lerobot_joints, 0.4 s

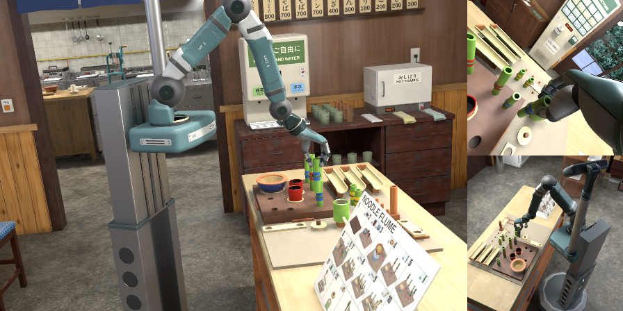R joints -26 39 127 -24 0, 483 226 221, 1 0 -100, 89 45 1, 16, tips 16 31 124, 23 62 125, 6 62 125. Torso joints 861. Base. Camera 880 -1406 736, -38 88 -27, 92 37 -8
{"j1.pos": -26.3, "j2.pos": 39.3, "j3.pos": 126.9, "j4.pos": -23.6, "j5.pos": -0.3, "grip.pos": 17, "thumb_x.pos": 15.6, "thumb_y.pos": 31.0, "thumb_z.pos": 124.1, "index_x.pos": 23.5, "index_y.pos": 61.9, "index_z.pos": 125.0, "middle_x.pos": 6.3, "middle_y.pos": 62.0, "middle_z.pos": 125.0, "t1.pos": 861.2, "forward.pos": 0.0, "left.pos": 0.0, "turn_left.pos": 0.0}

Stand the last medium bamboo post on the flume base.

{"j1.pos": -31.6, "j2.pos": 40.6, "j3.pos": 138.2, "j4.pos": -35.7, "j5.pos": 0.0, "grip.pos": 1, "thumb_x.pos": 14.6, "thumb_y.pos": 41.0, "thumb_z.pos": 121.1, "index_x.pos": 22.6, "index_y.pos": 57.1, "index_z.pos": 123.8, "middle_x.pos": 6.4, "middle_y.pos": 57.5, "middle_z.pos": 123.2, "t1.pos": 861.2, "forward.pos": 0.0, "left.pos": 0.0, "turn_left.pos": 0.0}
